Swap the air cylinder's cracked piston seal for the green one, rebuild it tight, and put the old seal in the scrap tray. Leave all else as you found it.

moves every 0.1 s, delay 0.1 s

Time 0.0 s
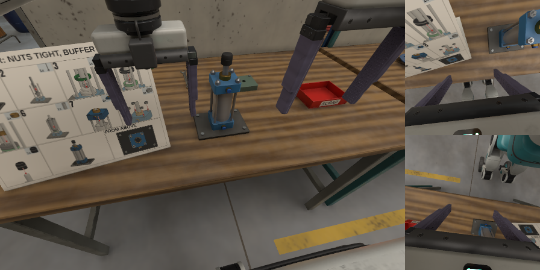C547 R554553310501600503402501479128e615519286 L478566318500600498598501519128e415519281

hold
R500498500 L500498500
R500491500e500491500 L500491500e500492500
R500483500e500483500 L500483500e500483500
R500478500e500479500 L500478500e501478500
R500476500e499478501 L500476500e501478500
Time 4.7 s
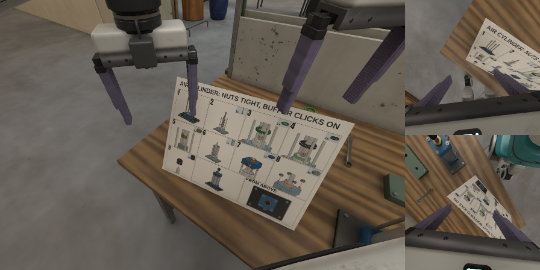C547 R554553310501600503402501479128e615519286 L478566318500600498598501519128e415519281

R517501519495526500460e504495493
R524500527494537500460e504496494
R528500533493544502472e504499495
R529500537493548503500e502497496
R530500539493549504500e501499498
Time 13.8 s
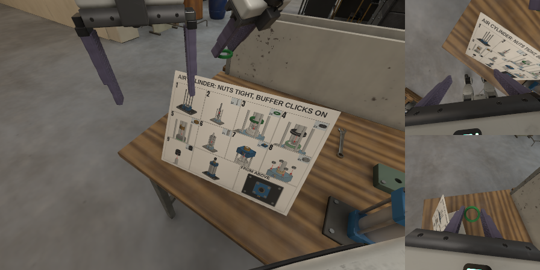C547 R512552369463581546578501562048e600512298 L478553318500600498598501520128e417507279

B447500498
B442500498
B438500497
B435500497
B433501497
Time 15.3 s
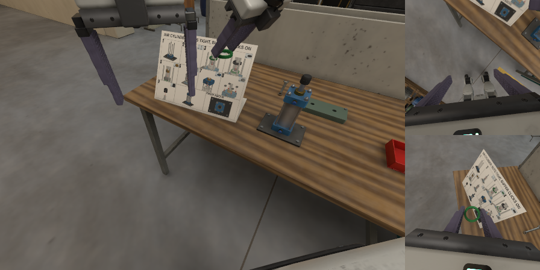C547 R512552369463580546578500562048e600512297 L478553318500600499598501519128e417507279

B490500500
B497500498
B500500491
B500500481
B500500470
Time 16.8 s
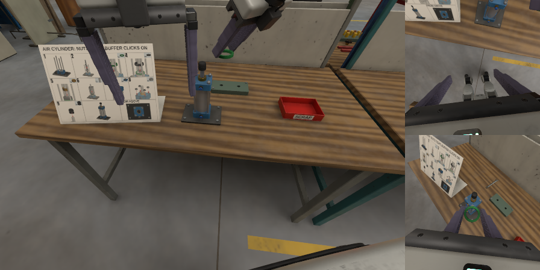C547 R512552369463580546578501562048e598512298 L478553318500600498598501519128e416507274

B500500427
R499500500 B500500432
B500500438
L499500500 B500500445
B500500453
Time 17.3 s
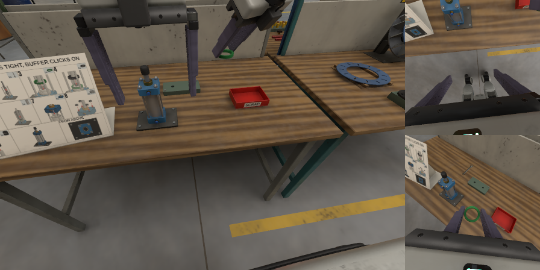C547 R512552369463580546578501562048e599512297 L478553318499600498598501519128e417507275

R499500500 L499500500 B500500462
B500500472
L499500500 B500500482
R499500500 B501500492
R498500500 L499500500 B505500499
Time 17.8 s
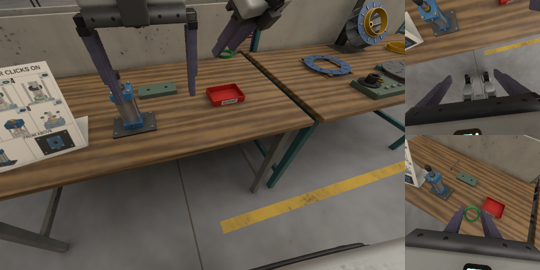C547 R512552369463580546578501562048e600512296 L478553319499600498598501520128e418507277

L499500500 B513500501
B524500500
B534500500
B543500500
B551500500
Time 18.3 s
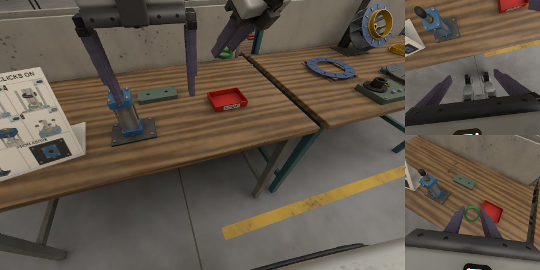C547 R512552369463580546578500562048e600512293 L478553318500600499598501519128e418507275

B557500500
B561500500
B564500500
B565500500
B565500500
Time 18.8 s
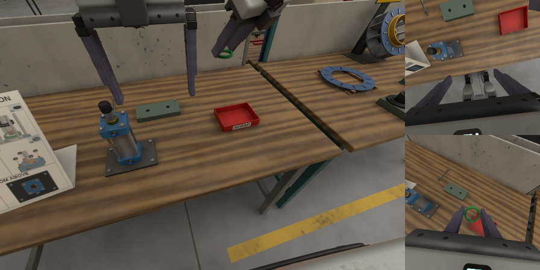C547 R512552369463581546578501562048e601512292 L478553318500600499598501520128e418507273

B563500500
B560500500
B555500500
B548500500
B540500501
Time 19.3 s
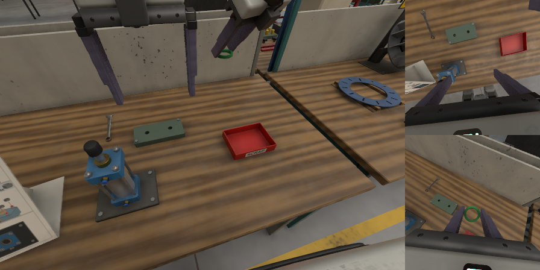C547 R512552369463581546578501562048e601512293 L478553318500600498598501520128e418507274

B531500501
B521500500
B511500500
hold
hold
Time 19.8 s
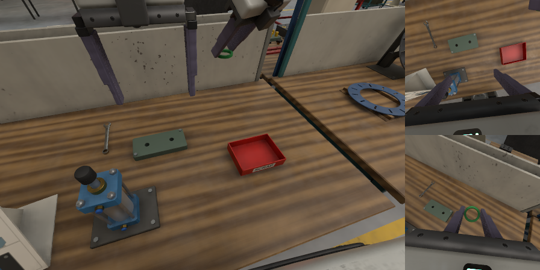C547 R512552369463581546578501562048e600512295 L478553318500600498598501519128e418507276

hold
hold
hold
R500507509
R501516518500501500500
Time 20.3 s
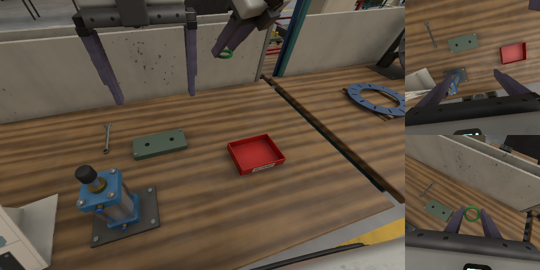C547 R512552370463580546578501562048e600512296 L478553318500600498598501519128e418507277

R501530525
R501541527500501501500
R501548519
R501551508
R500552501e501516504
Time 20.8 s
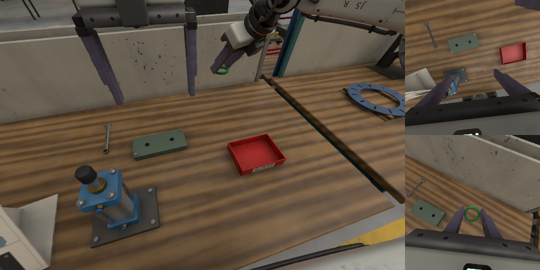C547 R512573381463581546579501561048e597520301 L478553318500600498598501520128e418507277

R499553499
R499553500
R501553501
R501552501
R500552500
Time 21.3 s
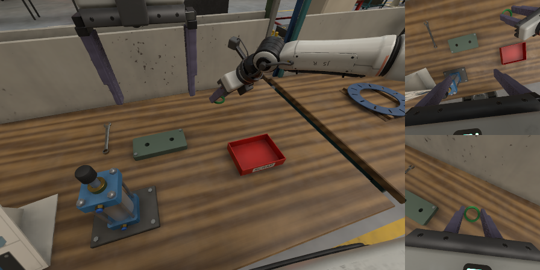C547 R512602382463581546579501561048e597530303 L478553318500600498598501520128e418507277

R500548500e493519505
R502542500e494516504
R502531500
R500520500
R500510500
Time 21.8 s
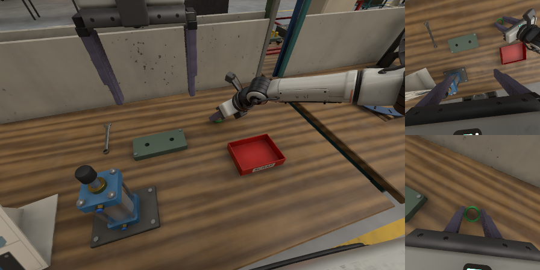C547 R512625382463580546579501561048e593541306 L478553318500600498598501519128e418507277

R500505499
R500502500
hold
hold
hold
R500500500500501500515
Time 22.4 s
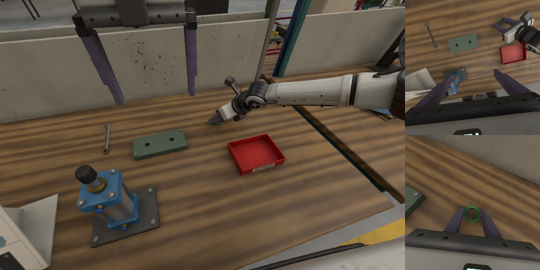C547 R512627382463580546579501561048e593543306 L478553318500600498598501520128e418507277

R500500500500501500514
hold
hold
hold
hold
R500496500 L497500497500500500460
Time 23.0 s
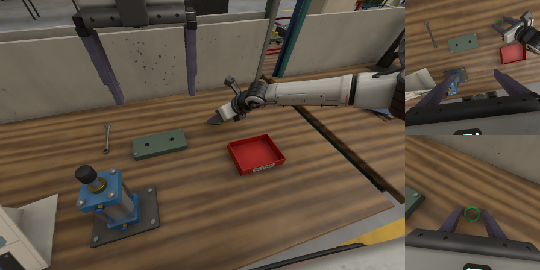C547 R512627382463580547580501560062e593543306 L478553318500600498598501520128e418507277

R500489499 L492500491500499500460e489492491
R498476497501498500472 L483500482500497500460e478489484
R495462492501496501500 L473500470500495500500e466494480
R489452484503492503500 L466501463499494500460e458500476
R483449473505488504500 L462502461499493500460
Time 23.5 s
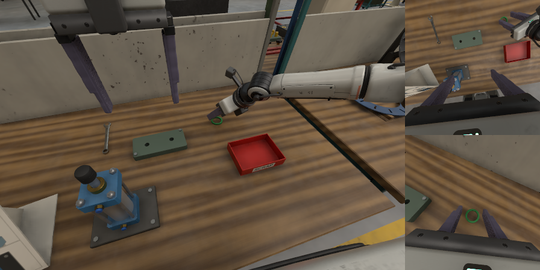C547 R511616380461580547578501563062e595538304 L471553311500600499597501524100e408504271

R478449465506484506500 L461507461499492500466
R475451461506482508500e520488485 L462515462499493500500
R473455459506481509500e519490485 L468521468499494500500
R472458456506480509500 L478522477499496500500
R472463452505478510500 L488518487499498501500
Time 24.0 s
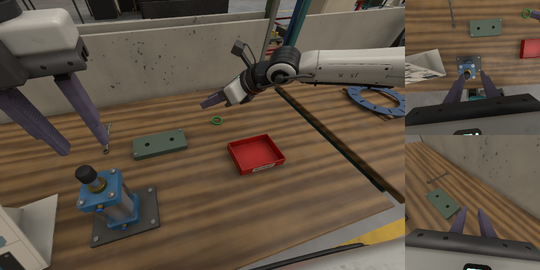C547 R498587358437567539553500585034e609530295 L450560289501600500593499537048e383511252

R471473448504476512500 L495510494
R469483446504476513500
R469490444503476513500 L500501500
R469493443501475514500
R470494443500475514500
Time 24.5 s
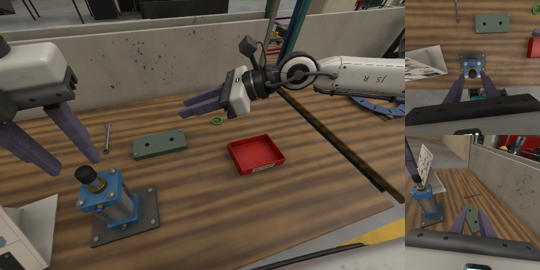C547 R484575331415550514516500599034e612537293 L447564287500600499593501538048e382512251

R472496442499476514500
R473496443498476514500
R476496449498478513500
R480497459498482510500
R482499470498488507500
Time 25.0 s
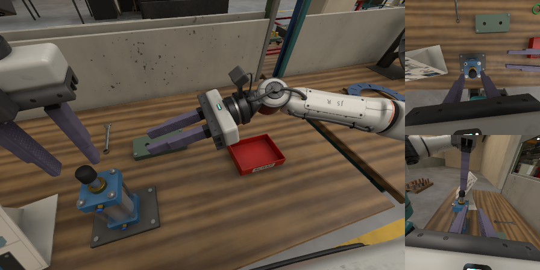C547 R470572300408527472471500596034e604558296 L448564287500600499593501538048e382512251

R483502482498494504500
R485504490
R487504494
R490503496e491496506
R494502498e495496504
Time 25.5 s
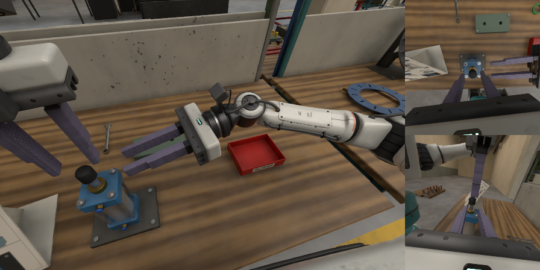C547 R461573290410520461460500592034e596565300 L448564287500600499593501538048e382512251

R497501500
hold
R500500500
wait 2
R497501498 L500506500
R493502496 L500513499
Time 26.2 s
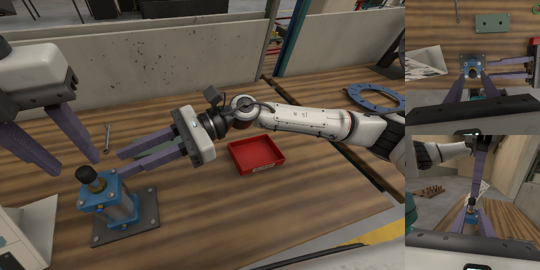C547 R459574290410520461460500592034e594564301 L448564287500600499593501538048e382512251

R486504493 L500517498
R481506491 L501516497
R479507489 L501511498
R481506490 L500506499
R485505492
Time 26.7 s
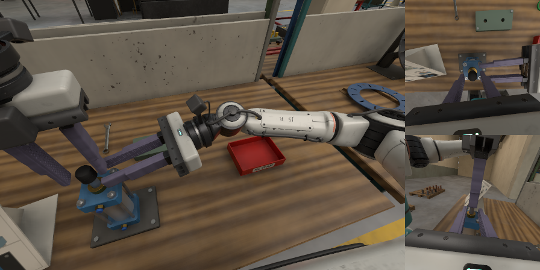C547 R451576285410520461460500592034e587566303 L448572286500600499593501538048e381515252

R488504494
R492503497
R496501498
hold
R500500500
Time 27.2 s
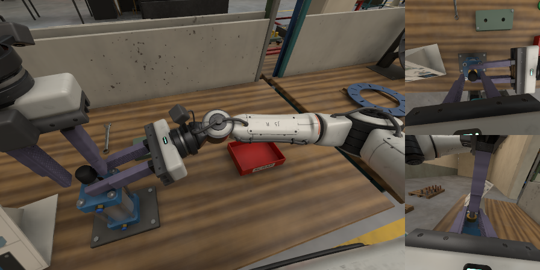C547 R445578283410520461461500592034e582566305 L448572286500600499593501538048e380516252

hold
L500500500500500500467
hold
hold
hold
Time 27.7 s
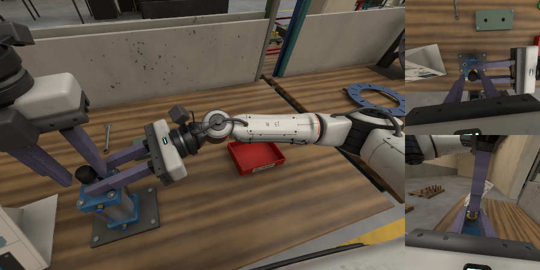C547 R445578283410520461461500592034e582566305 L448572286500600499593501538035e380516252

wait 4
L500498500
L500495500
L500493500
L501493499
L501495499
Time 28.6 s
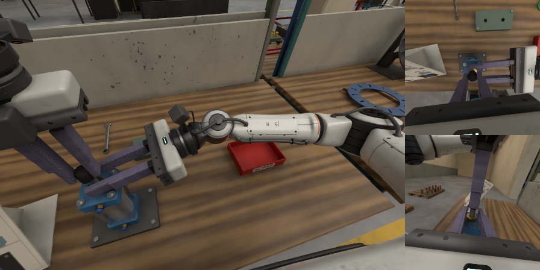C547 R445578283410520461461500592034e582566305 L448571286500600499593501538027e381515252

hold
hold
R500500499500499500466 L500498500
hold
R500500500500500500500
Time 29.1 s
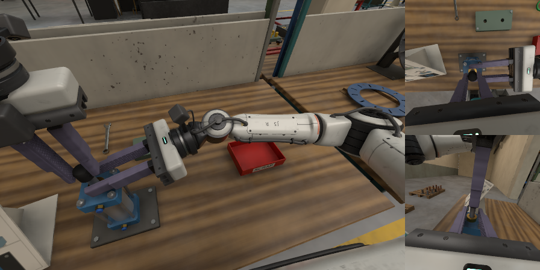C547 R445578282410520460460500592034e582566305 L448570286500600499593501538027e381515252

hold
hold
hold
L500496500
L500494500
L500490500
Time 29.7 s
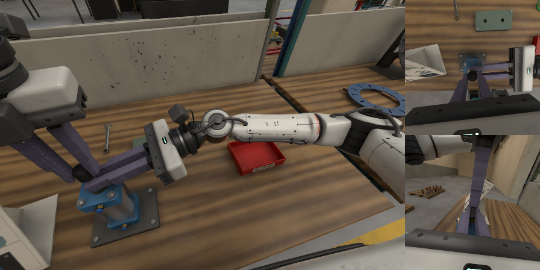C547 R445578283410520461460500592015e582566305 L448570286500600499593501538027e381515252

L500487500
R500498499 L500487500e503491498
L501486500
L501489500
hold
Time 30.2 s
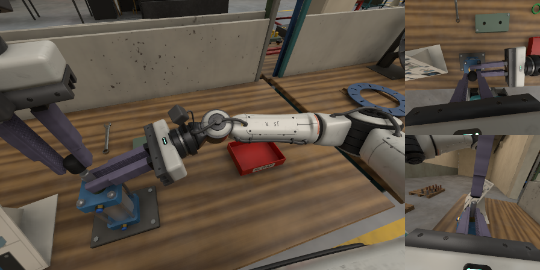C547 R445579282410521461460500592015e582566305 L448563286500600499593501538027e382511251

R500499499 L500499500
R500500499
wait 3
R500500499500500500517
hold
hold
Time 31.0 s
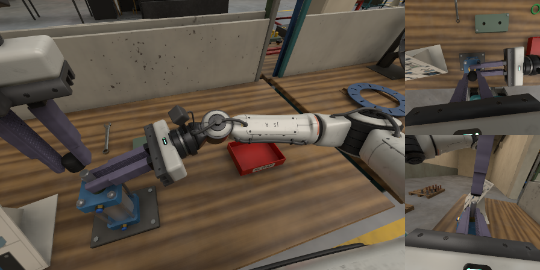C547 R445579282410520461460500592015e582566305 L448562286500600499593501538027e382511251

hold
hold
R500501501
R501501502
R505499503
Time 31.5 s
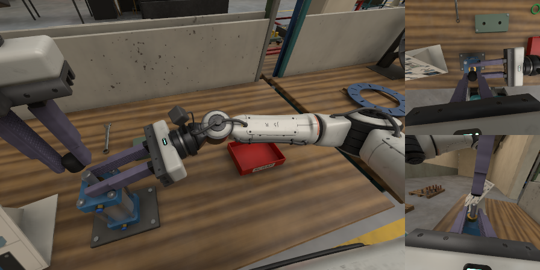C547 R445579282410520461460500592032e582567305 L448562286500600499593501538027e382511251

R511497505
R521495509
R530494513
R534492514
R533491514500500499518
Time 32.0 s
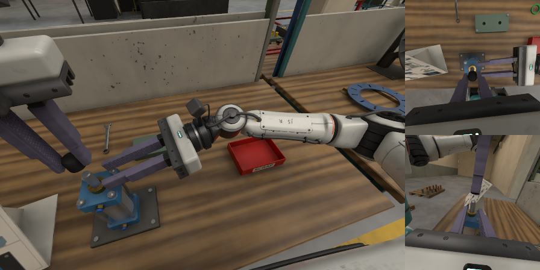C547 R454577286410520461460500592032e590566302 L448562286500600499593501538027e382511251

R529486517501503497500
R526480522502507494500 L501499500
R527475531503511490500 L508496499500498500500
R530472540504515487500e527447491 L517496499500496500500
R534480545503518484500 L532507499500494500500
